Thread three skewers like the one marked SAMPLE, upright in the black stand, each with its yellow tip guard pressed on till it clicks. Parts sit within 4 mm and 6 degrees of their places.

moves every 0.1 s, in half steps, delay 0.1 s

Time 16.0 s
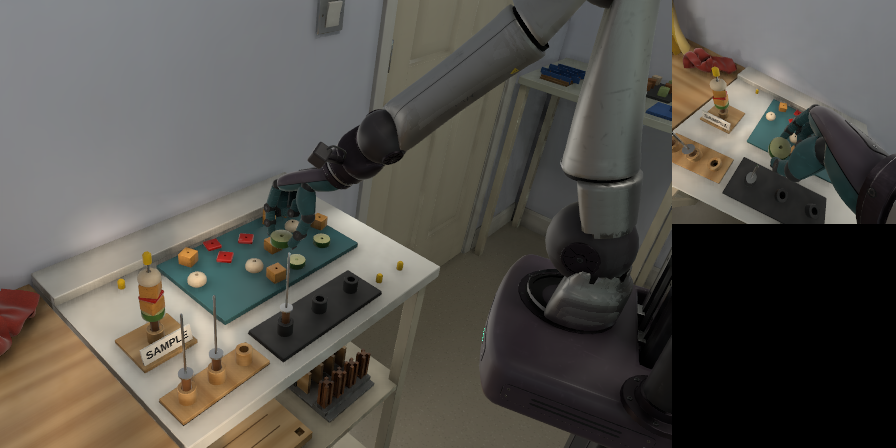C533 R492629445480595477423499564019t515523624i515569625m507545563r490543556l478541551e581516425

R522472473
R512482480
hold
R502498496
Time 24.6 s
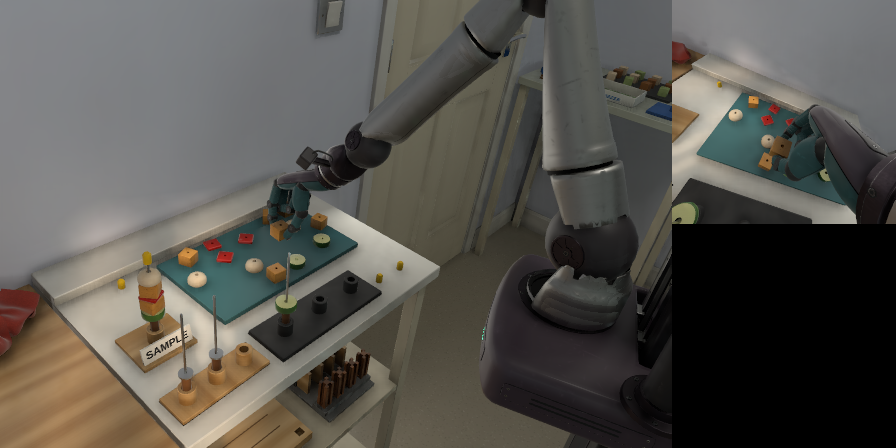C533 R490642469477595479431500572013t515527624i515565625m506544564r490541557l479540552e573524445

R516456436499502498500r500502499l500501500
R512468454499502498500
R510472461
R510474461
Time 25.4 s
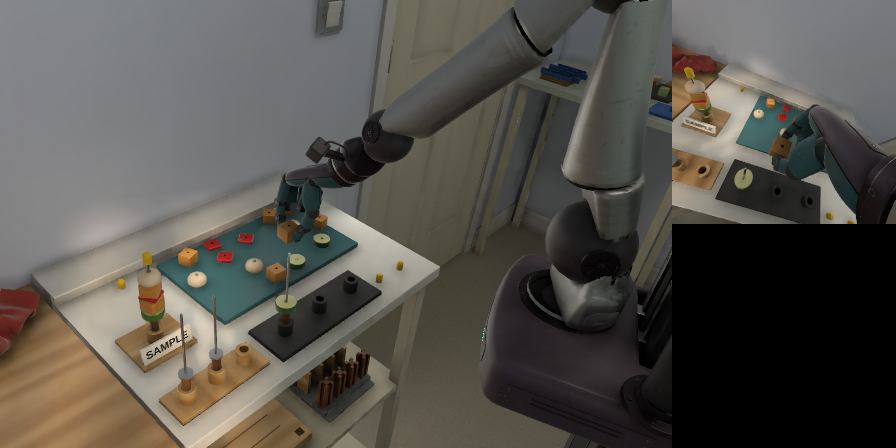C533 R494629449477595479433500574013t515527624i515565625m506545562r490543556l478542551e580516414

R508476465
R509478467
R508480468500502500500
R507486477
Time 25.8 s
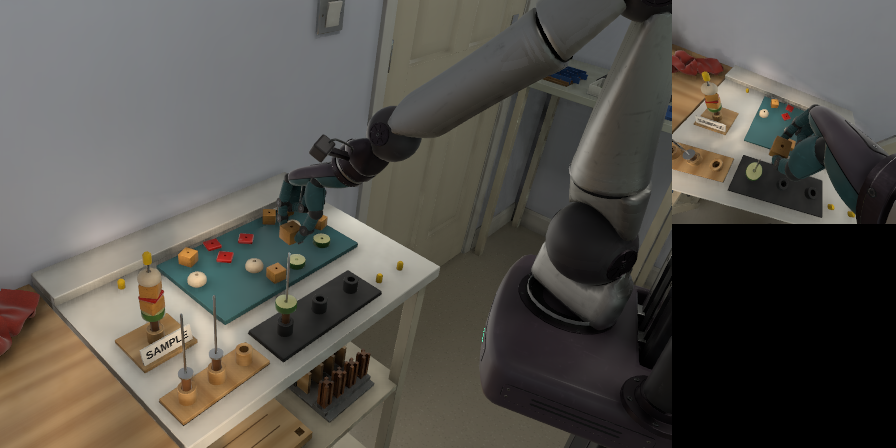C533 R495625442477595479433500574013t515527624i515565625m506545562r490543556l478542551e584516404

hold
R503496498
hold
hold
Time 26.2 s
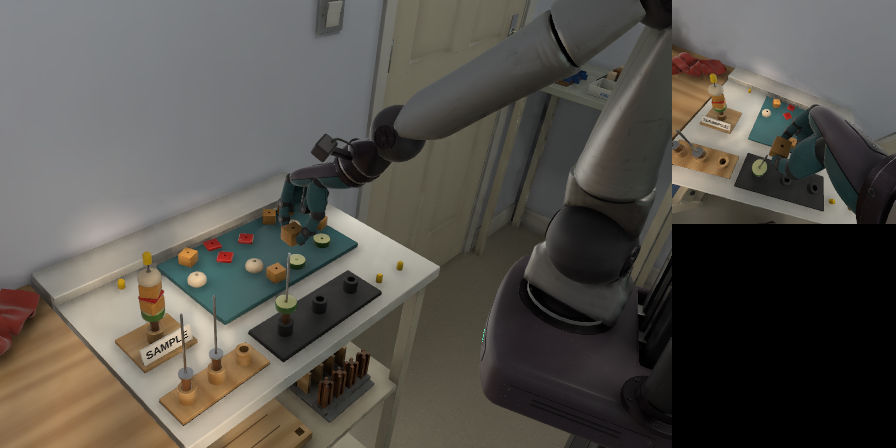C533 R496624440477595479434500575013t515527624i515565625m506545562r490543556l478542551e585516401

R499498493
R497500484
R497502477
R497506477
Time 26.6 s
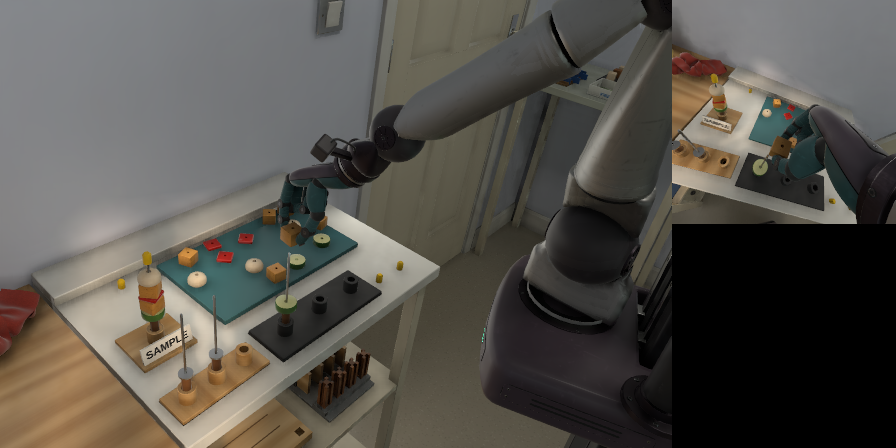C533 R495624439477595479434500575013t515527624i515565625m506545562r490543556l478542551e585516400

R499510483
R498514491
R500520497
R501524502
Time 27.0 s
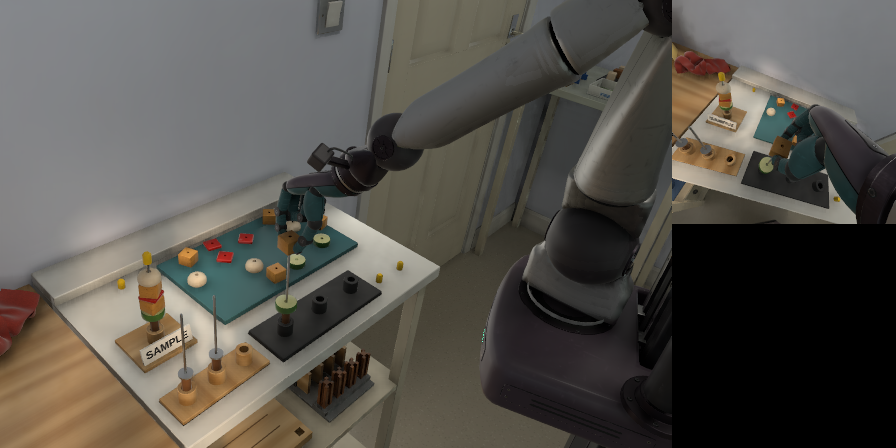C533 R495625435477595480434500575013t515527624i515565625m506545562r490543556l478542551e584517398

R503538500
R502550503
R502566503
R502576503
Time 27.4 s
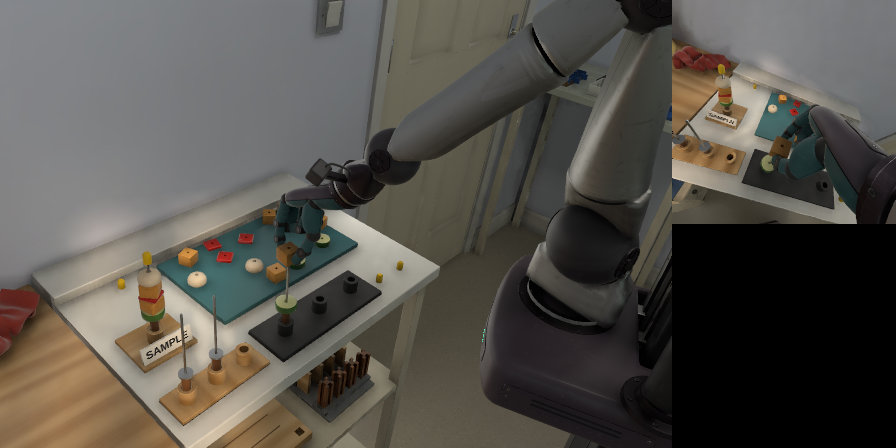C533 R495632435477595480434500575013t515527624i515565625m506545562r490543556l478542551e579517401

R503578500e424520546
R502572499
R503558498
R503544498t501509498i501492498
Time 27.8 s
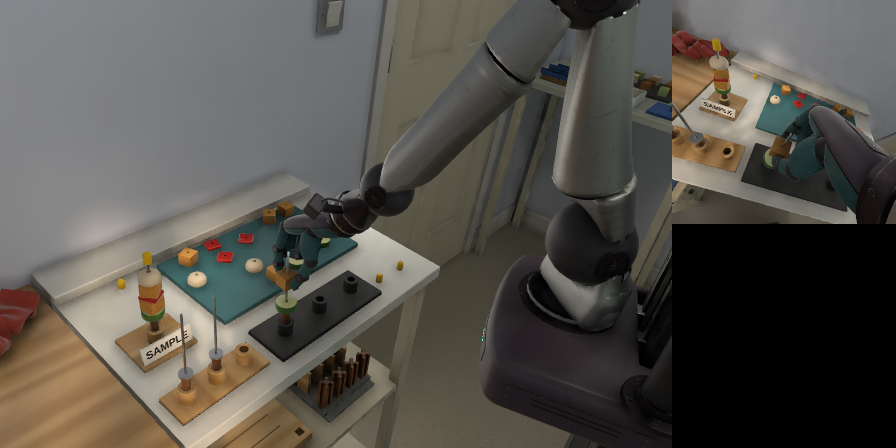C533 R494645435477595480434500575013t515527624i515565625m506545562r490543556l478542551e567520410

R504530499t500503499i500497499
R503518500t500499500i500501500
Rt500497500i500503500
Rt500495500i500504500
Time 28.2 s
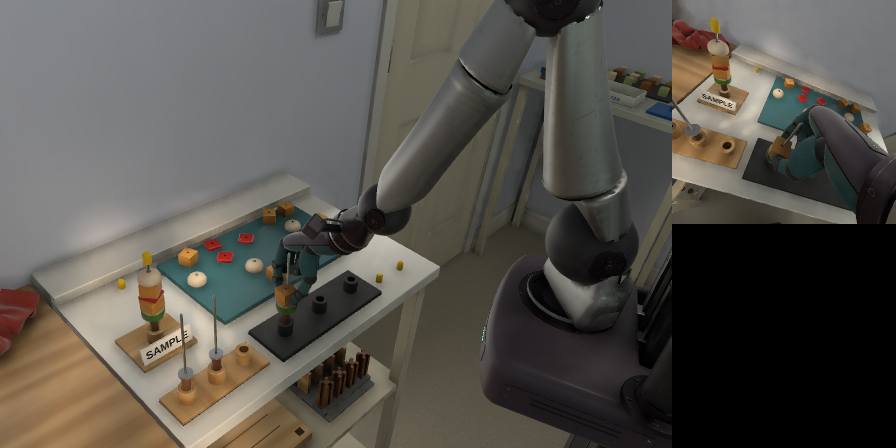C533 R495651435477595479434500575015t515526624i515566625m506545562r490543556l478542551e560523412

hold
Rt500498500i500504500m500499504r500498503l501498502
Ri500503500m500499506r500497504l501498503
Rm500500507r500498507l500498506
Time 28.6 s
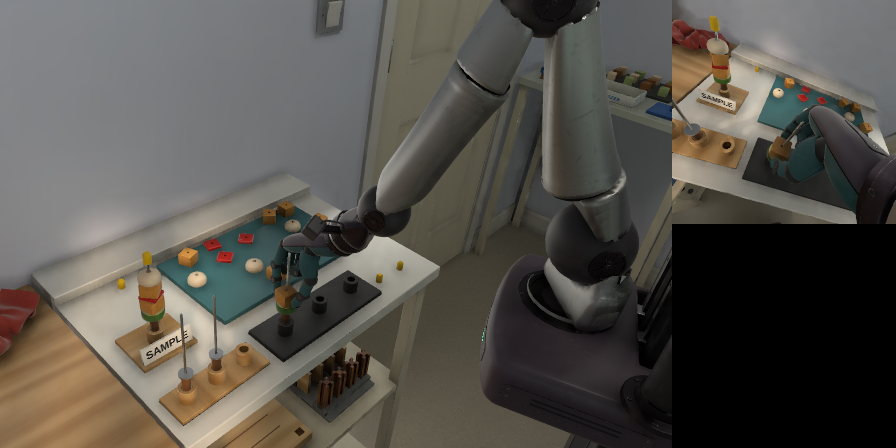C533 R494651435477595479434500575021t514521624i515570625m506544563r490542557l478541552e559523412

Rt500499500i500501500m500500506l500499505
R502498503m500500505r500500504
Rr500500502l501500502
Rt501500501m500500502r500500502
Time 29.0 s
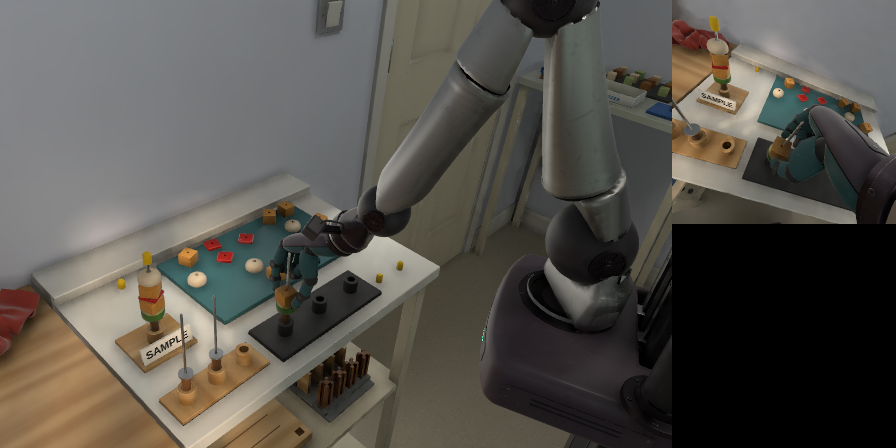C533 R494651435477595479434500575023t514521624i515573625m506544572r490540564l478539558e559523412

Rl500500501
Rl500500501
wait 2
R521500514500504503500
R535502528500510503500
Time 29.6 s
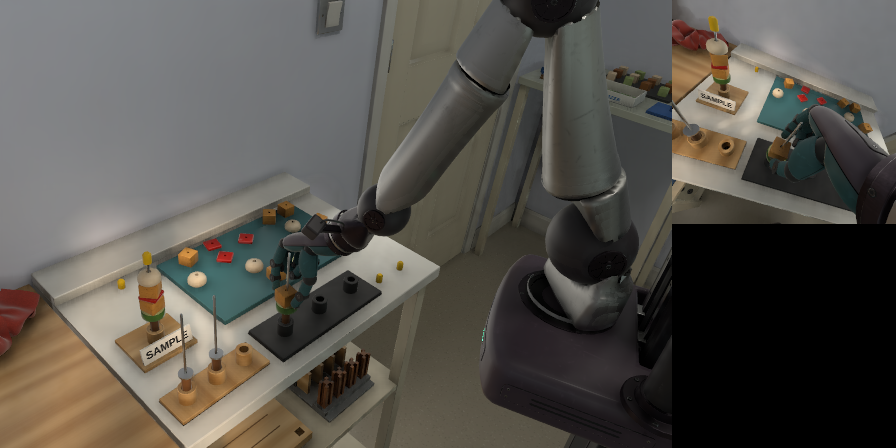C533 R494651435477595479434500575023t515521625i515573625m506543574r490540566l479539560e559523412

R536504551500518500500
R521506568500526500500
R492512583500534500500
R467518593500538500500
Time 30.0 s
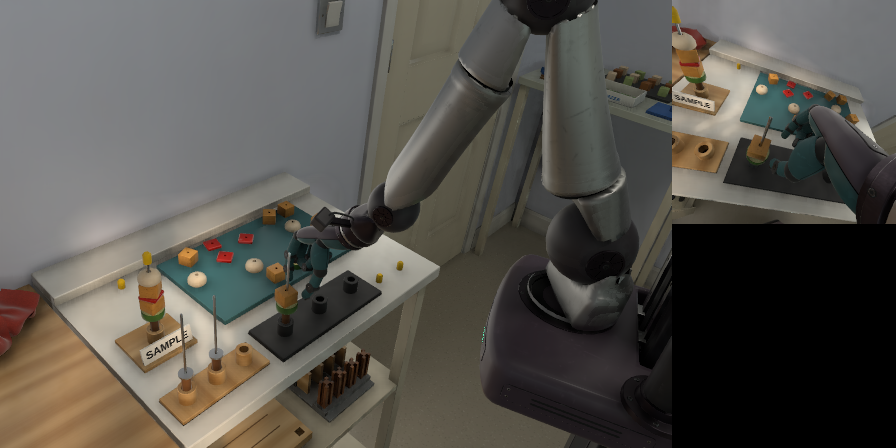C533 R499652444474595482443500582023t515521625i515573625m506543574r490540566l479539560e560523415

R442522597500542500500
R427526597500546500500
R414526594500546500500
R406526588501546502500
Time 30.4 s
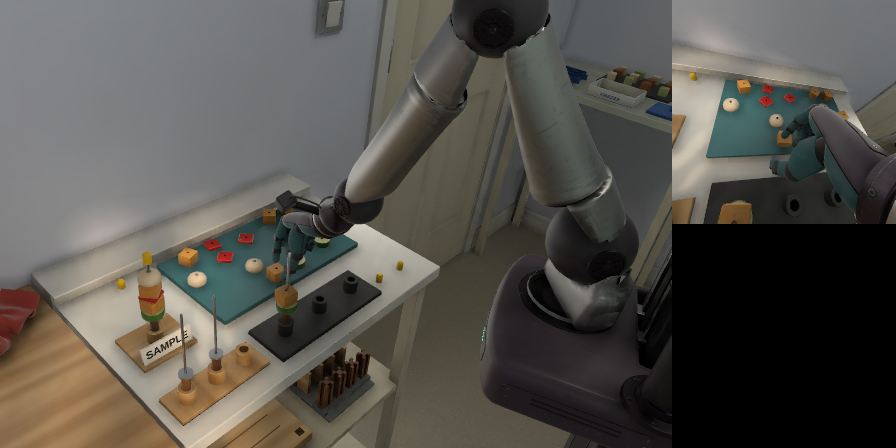C533 R489657461471595489466501594023t515521625i515573625m506543574r490540566l479539560e548530413

R404522582501544502500
R407518572503540500500
R413514562503534500500
R425512550503528500500
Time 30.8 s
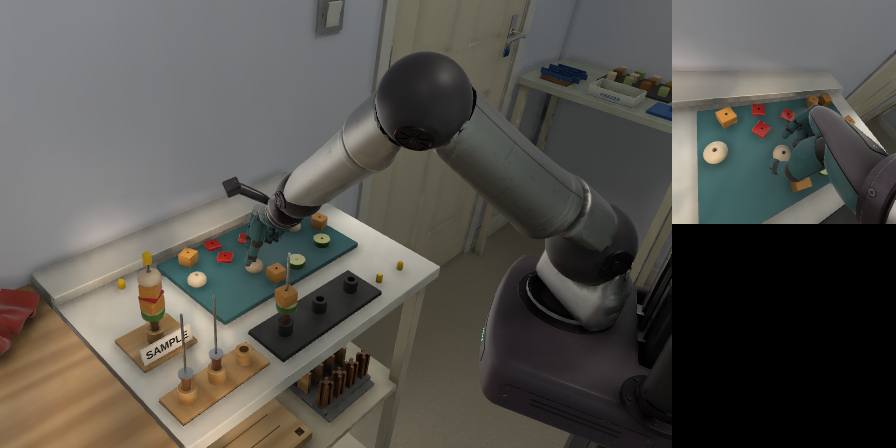C533 R472661476469595496491501600023t515521625i515573625m506543574r490540566l479539560e529550396

R445508537501522502500
R466506525501514502500
R484502512501508502500
hold
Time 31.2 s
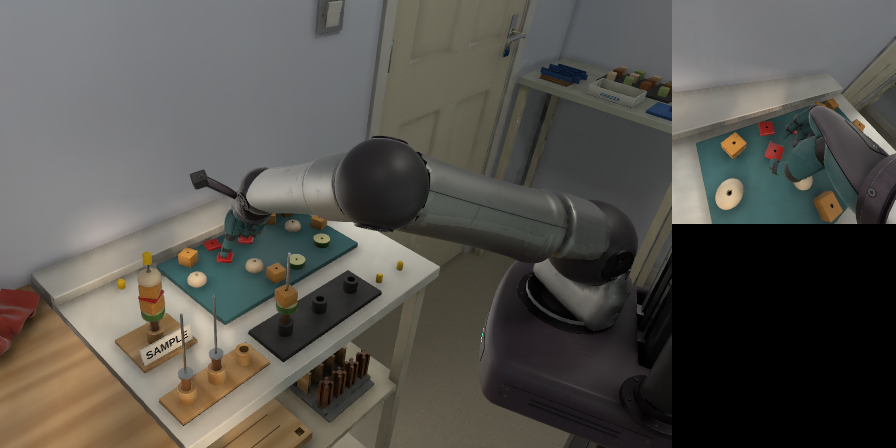C533 R463663482469595501503500600023t515521625i515573625m506543574r490540566l479539560e520571387

hold
hold
R501506502
R501516502
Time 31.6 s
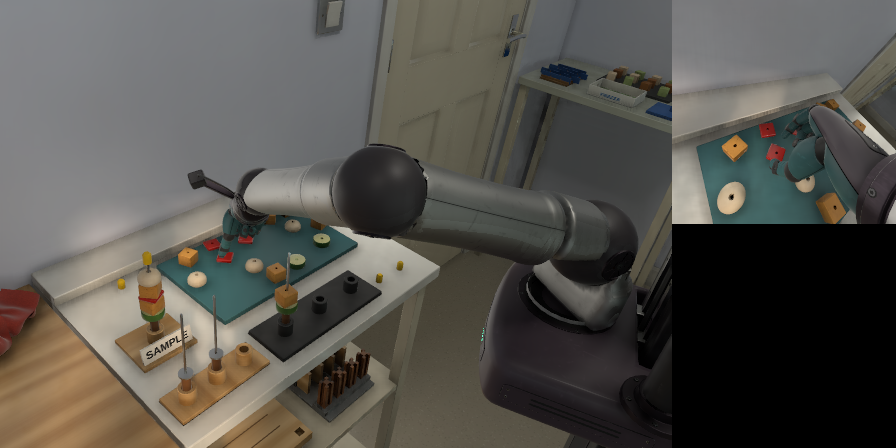C533 R462663482468595501504500600023t515521625i515573625m506543574r490540566l479539560e520573386

R501526502499500498500
R502530503
R503524500
R503518500t500506500i500496500
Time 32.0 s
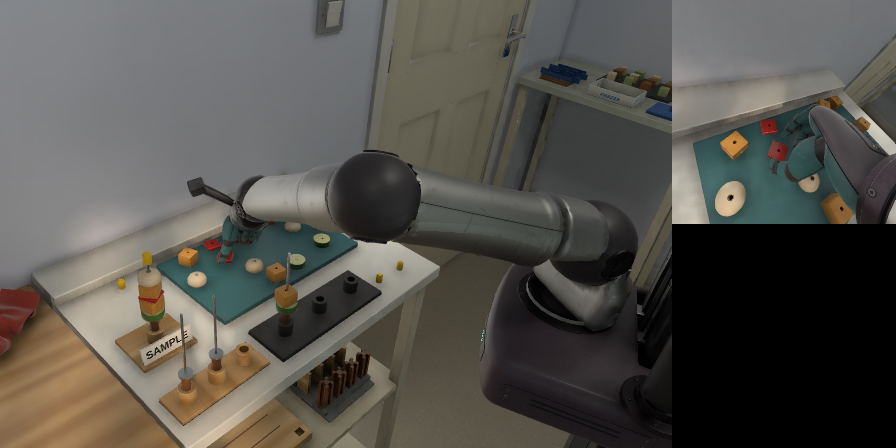C533 R462667482469595501504500600023t515521625i515573625m506543574r490540566l479539560e519575387

hold
R502504503t500505500i500496500
R502504503t499506499i500496500
Rt499506499i500496500
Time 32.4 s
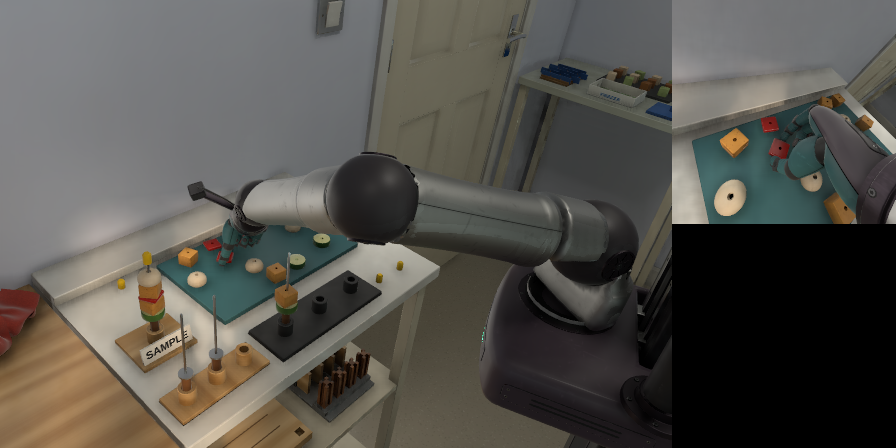C533 R462668482469595501503500600017t516524625i515569625m506543574r490540566l479539560e518576387

Ri500496500
Rt499503499i500499499l500500499
Rm500500499r500500499
Ri500499500m500500498r500500498l500500498
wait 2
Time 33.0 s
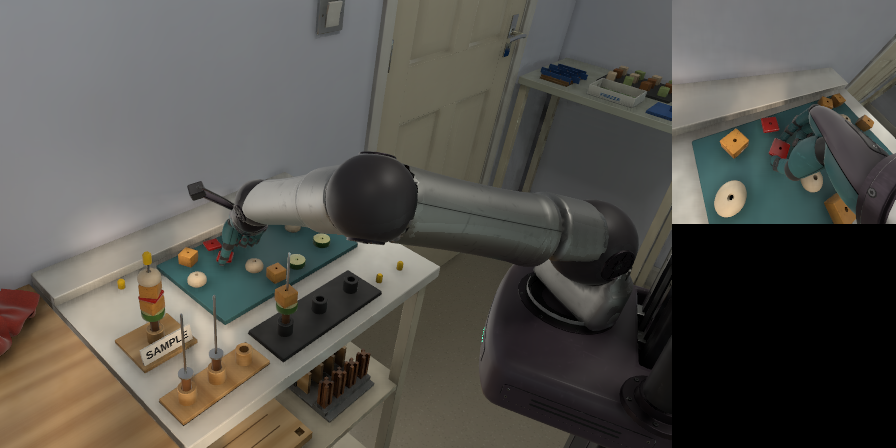C533 R462669482469595501503500600016t516525624i515568625m506544573r490540565l478539558e518576388

Rt500502500
Rl501501500
R503498500
R503490500
R503476500
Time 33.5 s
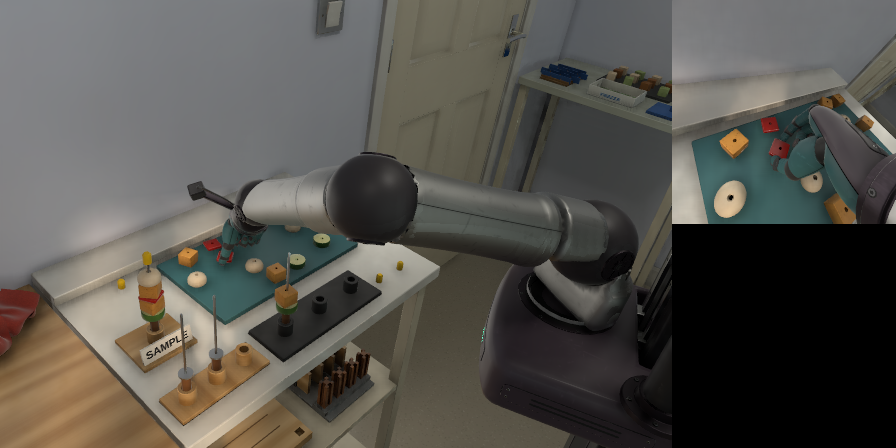C533 R462668482469595501504500600015t516526624i515568626m507543572r490540564l479540558e518576388

R506460498500498500500t500503499i500497499m500500499
R519446485500492500500
R532434467500484500500t500503500
R548424448500476500500
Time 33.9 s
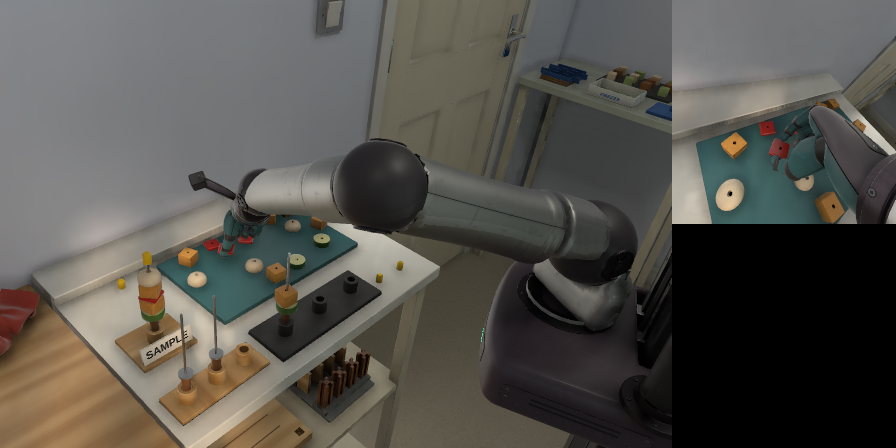C533 R463662481469595500501500600015t515526624i515568625m507544571r490540564l479540558e520571387

R560418434500472500500
R568416425500466500500
R572416420500462500500
R573418416498460501500
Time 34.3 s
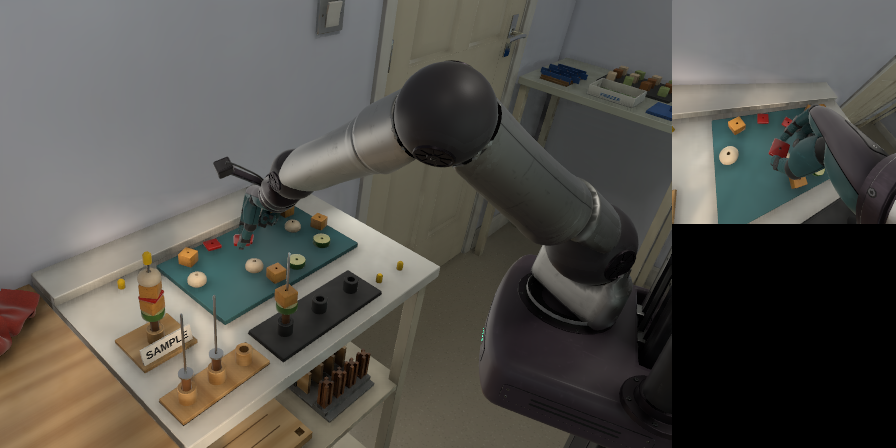C533 R473648469470595495484500599015t515526625i515568625m507543571r490540564l479540558e533549386

R575420414497460500500
R574422413499460498500
R573426416500462500500
R567434421500464500500
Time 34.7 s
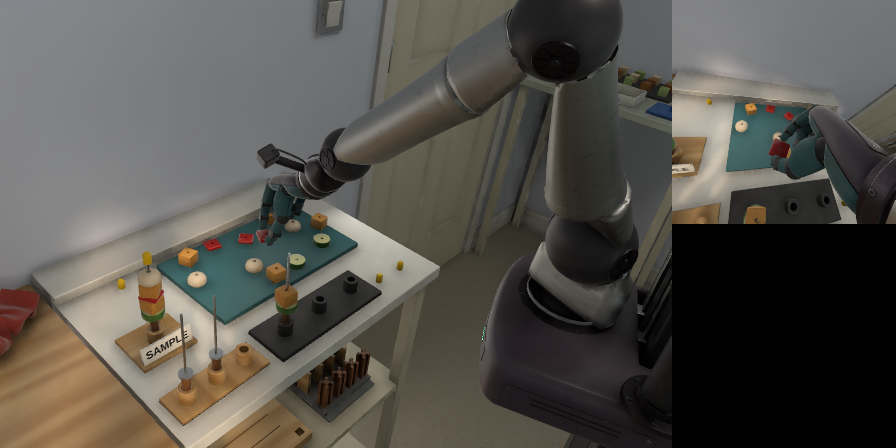C533 R486634454472595488461500592015t515526625i515568625m507543571r490540564l479540558e557528390

R560446431499470498500
R546464445499478498500
R533480461497486500500
R518490478
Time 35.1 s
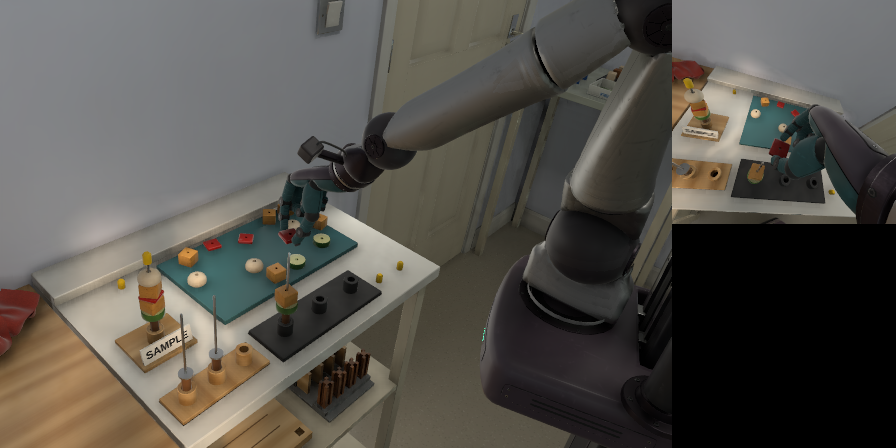C533 R496625441474595483445500584015t515526625i515568625m507543571r490540564l479540558e581519390

hold
R503498500500498500500
hold
hold
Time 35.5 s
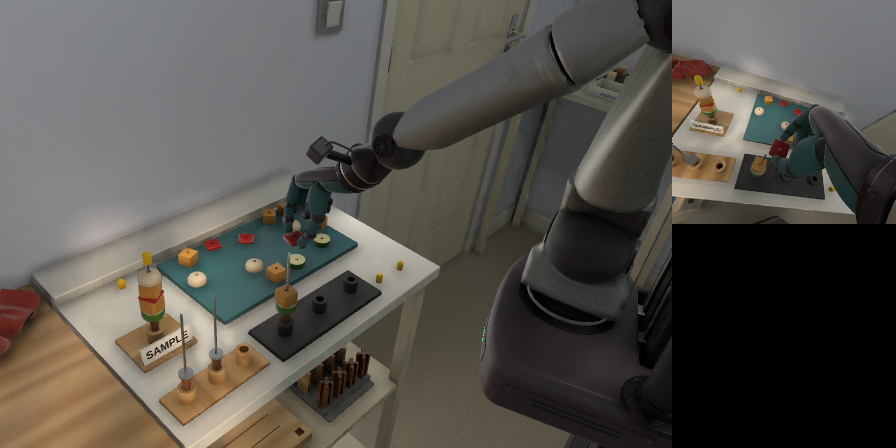C533 R497625440474595482444500583015t515526625i515568625m507543571r490540564l479540558e583518391

R498498491
R495500481
R492502473
R491506476
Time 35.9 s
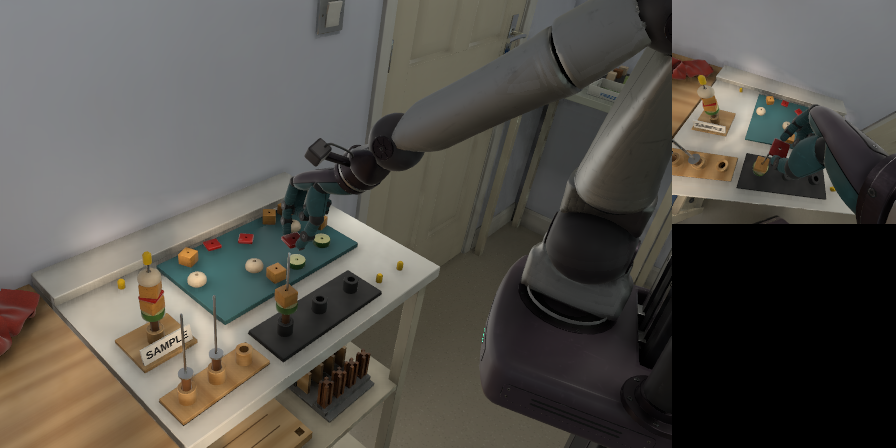C533 R496625438475595482443500582015t515526625i515568625m507543571r490540564l479540558e583519390

R495510484
R498512491
R500518497
R502526499
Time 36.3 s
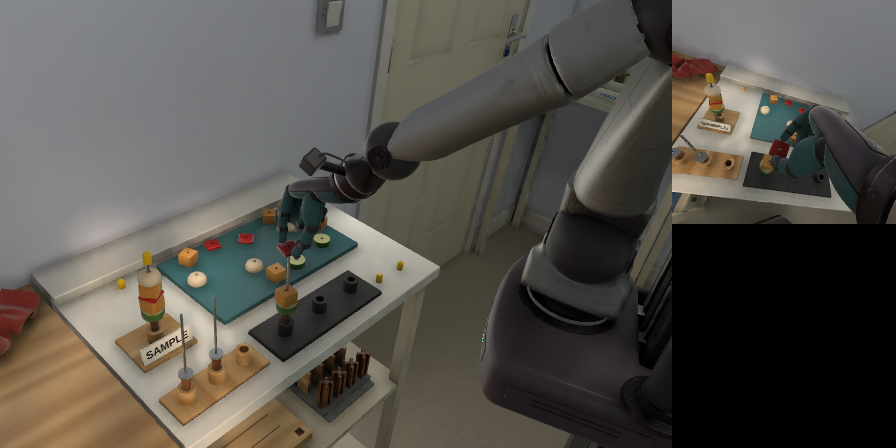C533 R495627435475595482443500583015t515526625i515568625m507543571r490540564l479540558e581520387

R501542502
R502556503
R502568503
R503570500
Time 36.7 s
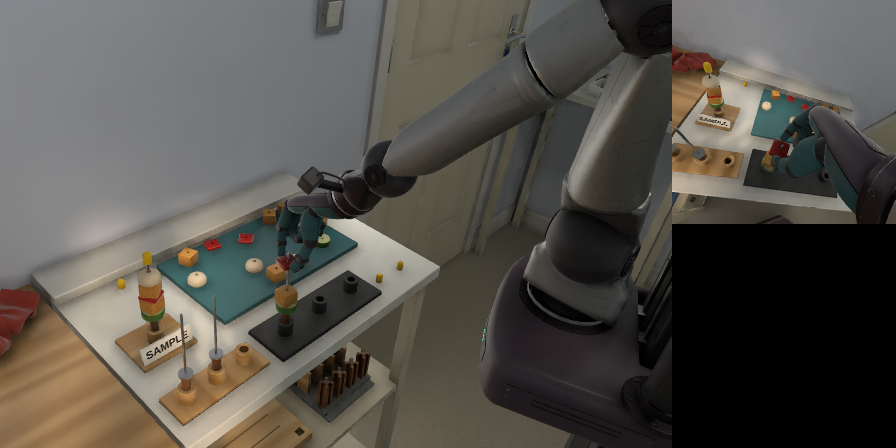C533 R495634435475595482443500582015t515526625i515568625m507543571r490540564l479540558e576520391

R503562500
R503548500t500502499i500499500
R503530500t500501500
R503516500t500499500i500501500
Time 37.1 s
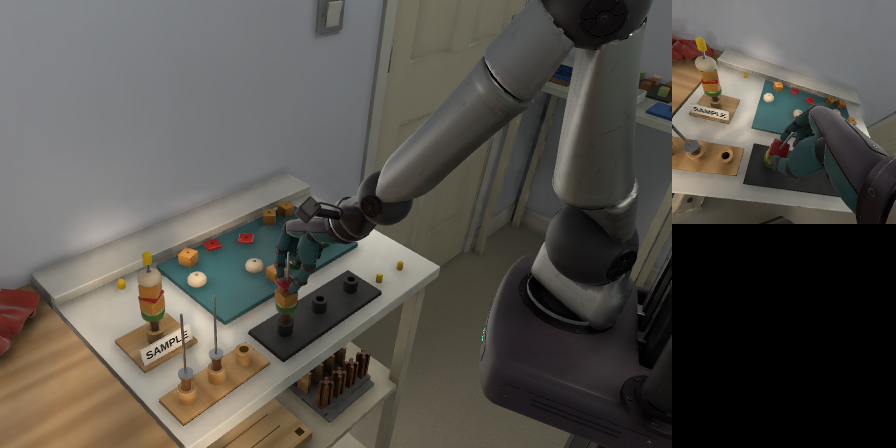C533 R495645435475595482444500583015t515526625i515568625m507543571r490540564l479540558e566521399

Rt500497500i500503500
Rt500495500i500505500
R503500500t500494500m500500502r500500501l500500501
Rt500497500r500500502
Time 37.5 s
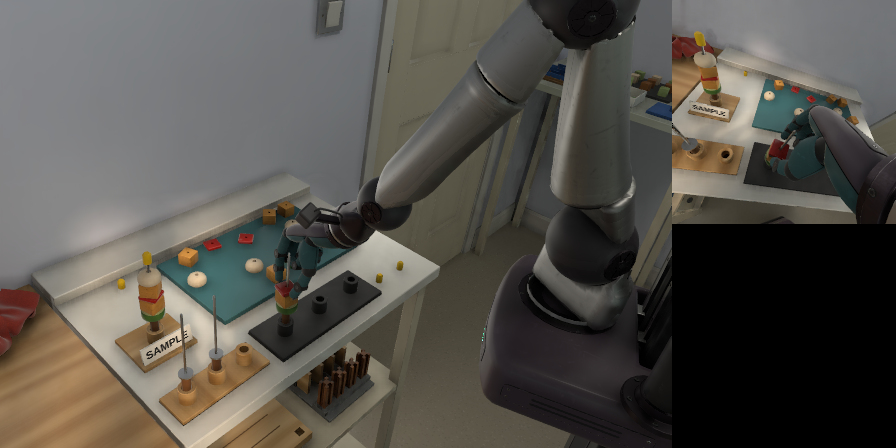C533 R495646435475595482444500583022t515521625i515573625m507543571r490540564l479540558e564522400

Ri500501500m500500502
R504496505m500500502l500499501
R511486517500496500500
R517478530500490500500
R510480548500486500500
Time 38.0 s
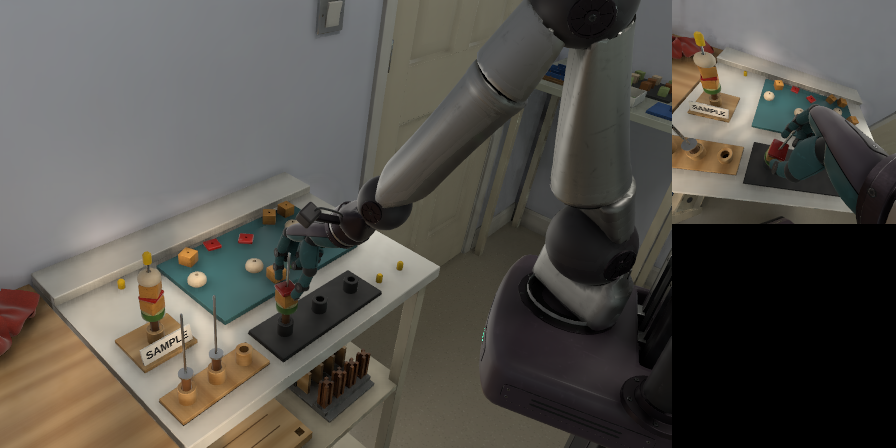C533 R495646436475595482443500582024t515520625i515574625m507543574r490540566l479539559e564522401

R495486561500482500500e512492585
R474496570500478500500e491504594
R453506573500476500500e477516606
R436516577498474501500e467528622
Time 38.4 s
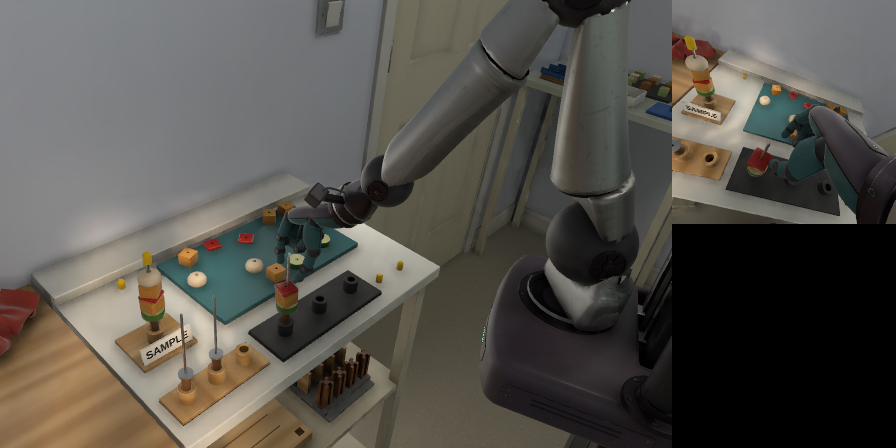C533 R495643445477595480435500576024t515520625i515574625m507543574r490540566l479539559e567520414

R416526577498470501500e463542642
R402532579500468500500e468560661
R392536576501468502500e475578674
R388538574500468503500e483598677
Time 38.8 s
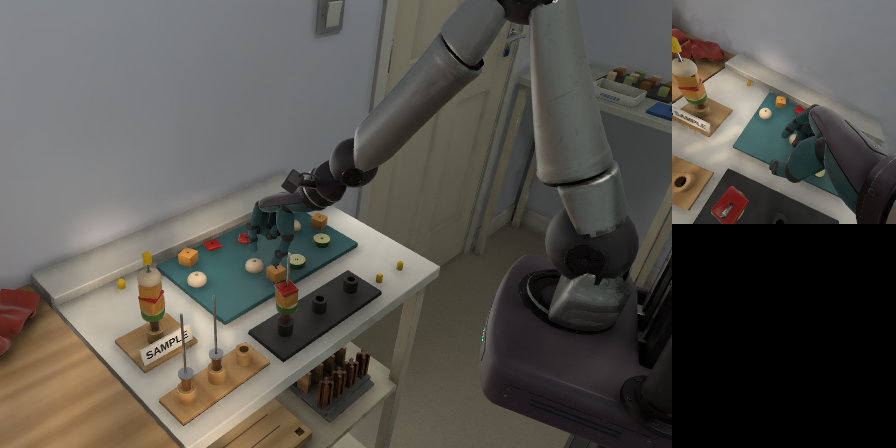C533 R481648457481595476423501564024t515520625i515574625m507543574r490540566l479539559e561526437

R386540568500468503500e488618671
R386540566500470503500e490638657
R391540562501474502500
R400536554500478503500
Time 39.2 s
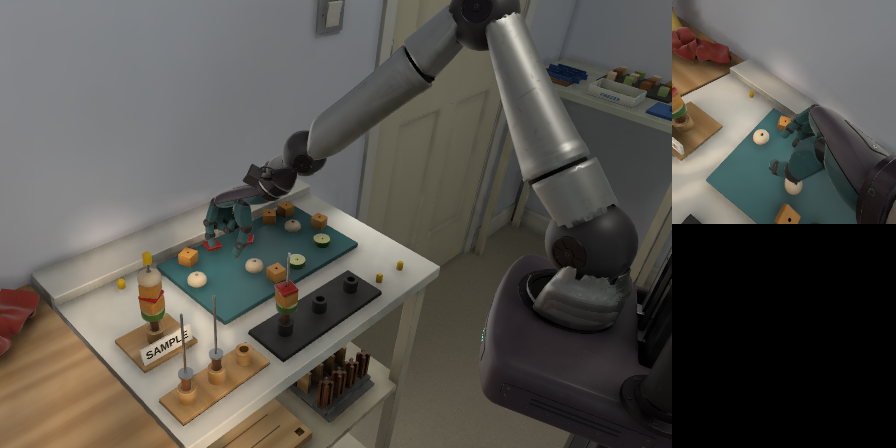C533 R461655469486595473412501548024t515520625i515574625m507543574r490540566l479539559e558545466

R423530541500484503500
R447522527501490502500
R472512512
hold
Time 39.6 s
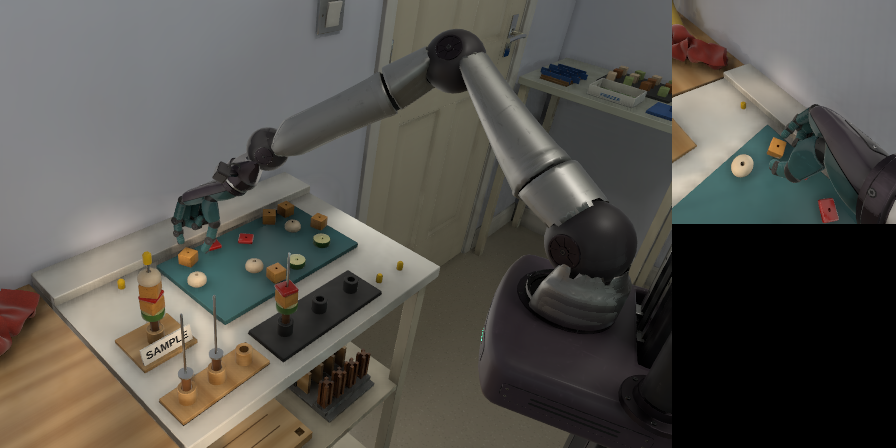C533 R447660477488595471408500538024t515520625i515574625m507543574r490540566l479539559e555565480

hold
hold
hold
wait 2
R500498497
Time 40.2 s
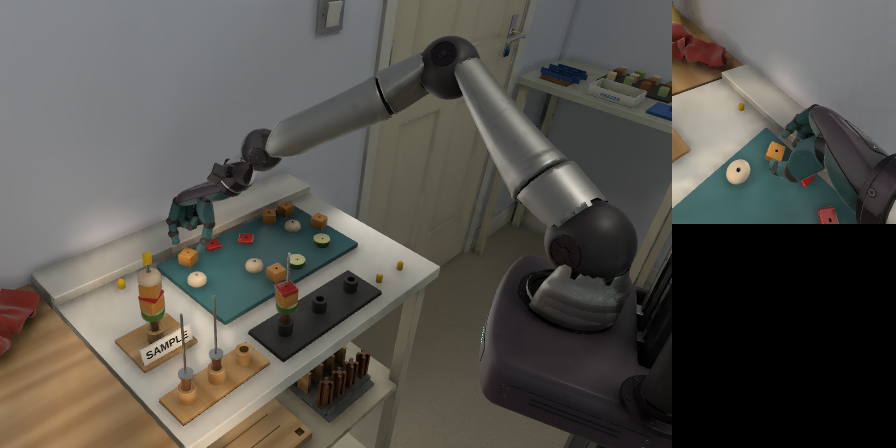C533 R445661478489595472407500538024t515520625i515574625m507543574r490540566l479539559e554567480

hold
R500498497
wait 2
R502508499498498501500
R502516499498496501500
